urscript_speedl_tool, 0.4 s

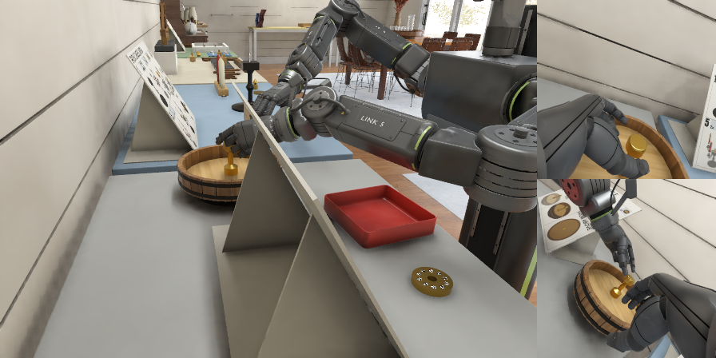R 9 259 868, -21 94 -26, -59 -34 -74, 44, tips 13 11 105, 18 67 106, 4 67 105, -11 68 102, -23 70 92. L -66 243 745, -47 50 73, 84 0 55, 38, tips 13 -4 104, 13 -72 106, 5 -37 63, -8 -34 55, -18 -33 50. Base. Camera 366, 0 41 91, 100 -1 0

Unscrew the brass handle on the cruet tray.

speedl(in_tool([0.000, 0.000, 0.000, 0.00, 0.00, 0.00]), a=5) # right
rq_move(116) # right
set_thumb([0.000, 0.000, 0.000]) # right
set_index([0.000, 0.000, 0.000]) # right
set_middle([0.000, 0.000, 0.000]) # right
set_ring([0.000, 0.000, 0.000]) # right
set_little([0.000, 0.000, 0.000]) # right
speedl(in_tool([-0.014, 0.002, 0.034, 0.00, 0.00, 0.00]), a=5) # left
rq_move(147) # left
set_thumb([0.000, -0.001, 0.000]) # left
set_index([0.000, -0.006, -0.002]) # left
set_middle([0.000, 0.000, 0.000]) # left
set_ring([0.000, 0.000, 0.000]) # left
set_little([0.000, 0.000, 0.000]) # left
set_base([0.000, 0.000, 0.000])
